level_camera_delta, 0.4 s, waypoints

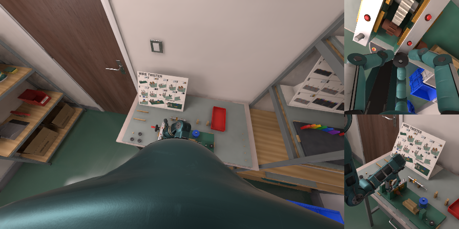R -10 785 251, 1 100 -1, 99 -1 -16, 31, tips 0 -24 150, 20 12 151, -21 12 151. Base. Camera 912, 0 87 50, 100 0 0

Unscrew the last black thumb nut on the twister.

R500500500501590500505t500497502i502501501m498501501 B500500500
